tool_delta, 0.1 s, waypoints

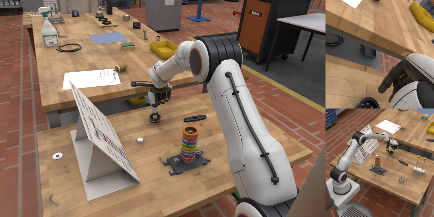R -20 661 993, 0 100 -2, -3 2 100, 46, tips 22 20 177, 21 113 178, 9 61 106, -14 57 94, -30 56 85. Base. Camera 725, 2 55 84, 100 -3 0

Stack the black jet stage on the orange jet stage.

R501501504499500500499t500500500i500500500m500500499r500500500l500499500 B500500500
